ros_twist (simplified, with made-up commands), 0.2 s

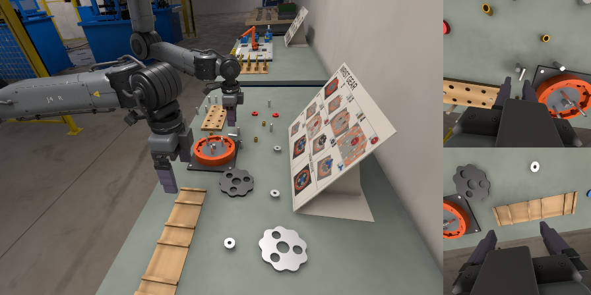R 270 -255 157, 0 0 -100, 0 -100 0, 94. L 334 143 65, 0 0 -100, 0 -100 0, 27. Base. Camera 466 -614 506, -19 78 -59, 98 18 -7

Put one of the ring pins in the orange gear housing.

right_twist: {linear: {x: 0.000, y: 0.000, z: 0.000}, angular: {x: 0.00, y: 0.00, z: 0.00}}
right_gripper: {position: 0.094}
left_twist: {linear: {x: 0.086, y: 0.009, z: 0.004}, angular: {x: 0.00, y: 0.00, z: 0.00}}
left_gripper: {position: 0.027}
cmd_vel: {linear: {x: 0.000, y: 0.000}, angular: {z: 0.00}}
